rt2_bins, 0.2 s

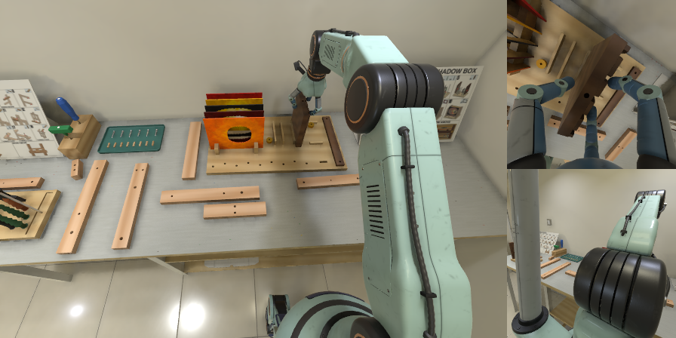R 702 48 181, 19 2 -98, 9 -100 0, 57, tips 0 -37 146, 31 18 146, -31 18 146. Base. Camera 41 213 742, 54 3 -84, 5 -100 0

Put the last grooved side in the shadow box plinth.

0 129 128 122 128 128 128 143 128 128 127 128 128 128 128 128 128 128 128 128
